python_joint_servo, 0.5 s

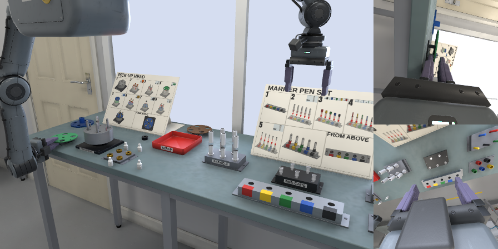R joints -44 121 18 102 -56 15 123, 434 -483 316, 0 0 -100, 0 -100 0, 94. L joints -26 8 -2 31 75 62 -10, 121 477 26, 93 38 0, 0 0 100, 16. Torso joints 655. Base. Camera -445 -729 496, 74 59 -32, 62 -79 -2
right.servo_j([-0.775, 2.107, 0.305, 1.774, -0.970, 0.264, 2.144])
right.gripper.move(0.094)
left.servo_j([-0.446, 0.134, -0.030, 0.539, 1.307, 1.085, -0.178])
left.gripper.move(0.016)
torso.move(0.655)
base.move(0.000, 0.000, 0.000)

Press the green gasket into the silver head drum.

left.servo_j([-0.453, 0.154, -0.101, 0.557, 1.330, 1.004, -0.170])
left.gripper.move(0.000)
